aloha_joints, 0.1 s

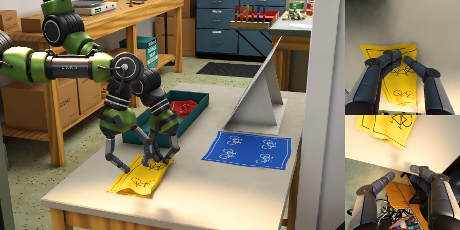R joints -16 13 77 -18 -108 -16, 554 -141 111, 37 -2 -93, 78 55 30, 31, tips 0 -25 145, 12 24 147, -12 23 147. L joints -16 9 67 -6 -40 -170, 533 101 18, -8 1 -100, 98 -15 -8, 4, tips 0 11 145, 12 -10 147, -12 -10 147. Torso joints 795. Base. Camera 1006 -1127 621, -32 89 -34, 94 33 -1
[-0.272, 0.149, 1.162, -0.105, -0.696, -2.966, 0.04, 0.000, 0.011, 0.145, 0.012, -0.010, 0.147, -0.012, -0.010, 0.147, -0.271, 0.219, 1.349, -0.318, -1.879, -0.277, 0.25, 0.000, -0.025, 0.145, 0.012, 0.024, 0.147, -0.012, 0.023, 0.147, 0.795, 0.000, 0.000, 0.000]

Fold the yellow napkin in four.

[-0.272, 0.151, 1.155, -0.107, -0.696, -2.966, 0.08, 0.000, 0.012, 0.146, 0.012, -0.014, 0.146, -0.012, -0.014, 0.146, -0.271, 0.220, 1.349, -0.318, -1.880, -0.277, 0.25, 0.000, -0.025, 0.145, 0.012, 0.024, 0.147, -0.012, 0.024, 0.147, 0.795, 0.000, 0.000, 0.000]
